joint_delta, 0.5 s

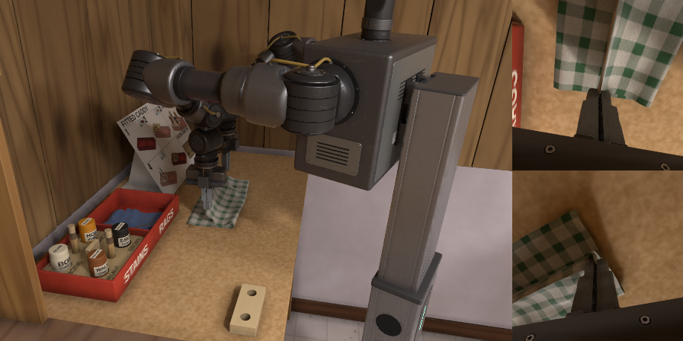R joints 90 12 -122 76 -59 7 145, 575 -155 66, -1 0 -100, 20 -98 0, 1. L joints 91 7 -123 100 -58 -4 -63, 458 87 63, 0 0 -100, -90 -44 0, 2. Torso joints 861. Base. Camera -251 913 683, 50 -76 -42, -83 -56 3

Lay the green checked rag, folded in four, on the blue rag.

R432409475275518564409499 L457506469382541518395498 T502
